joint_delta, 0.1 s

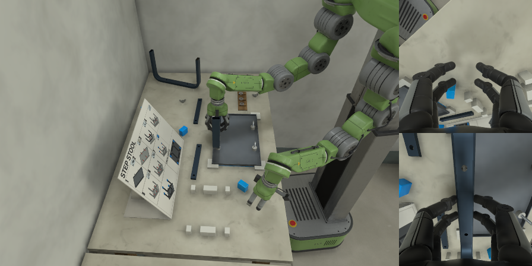R joints -15 17 43 48 128 137 -27, 579 -65 933, 0 0 -100, -99 17 0, 25, tips 18 -21 147, 18 21 146, -18 21 146, -18 -21 146. L joints 24 -17 60 67 59 -133 -104, 472 328 903, 13 -12 -98, 67 74 0, 37, tips 18 27 146, 18 -27 146, -18 -27 146, -18 27 146. Torso joints 757. Base. Camera 714 900 1874, -4 -70 -71, -100 9 -4

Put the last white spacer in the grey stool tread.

R498488510506494508497485t500527488i500461477m500462478r500537479 L500500500501500500500501t500500500i500500500m500500500r500500500 B500500500
